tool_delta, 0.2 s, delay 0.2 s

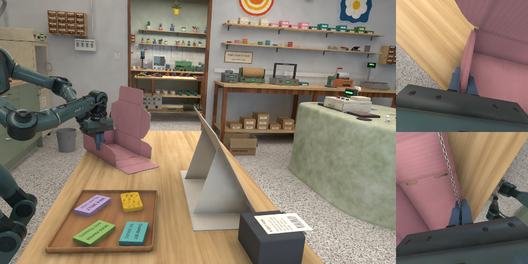R -399 391 1203, -1 100 5, -73 3 -68, 3. L -450 414 1384, 41 83 38, 69 -1 -73, 10. Base. Camera 1244, 1 24 97, 100 -5 0

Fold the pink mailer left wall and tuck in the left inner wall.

R501498502500500500497 L492496514501499500499 B500500500
